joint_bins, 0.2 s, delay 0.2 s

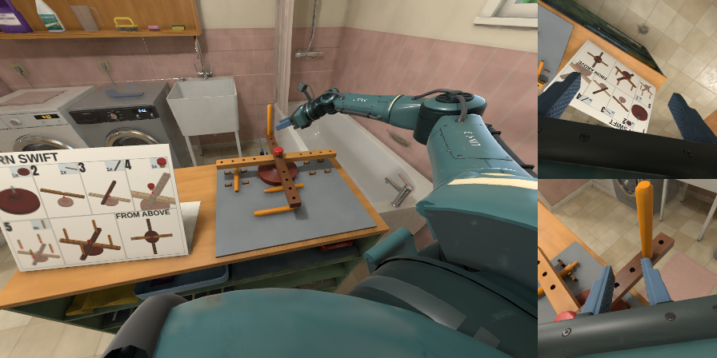R joints 93 60 -108 63 -33 37 -63, 656 -405 165, 68 47 -56, 57 -82 2, 34. L joints -14 147 49 86 146 -107 38, 354 221 491, 0 0 -100, 0 100 0, 110. Torso joints 443. Base. Head -29 43. Camera 102 -40 495, 63 -36 -69, -49 -87 0

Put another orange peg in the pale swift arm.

145 149 112 160 119 142 120 80 128 128 128 128 128 128 128 255 128 128 128 128 128 128
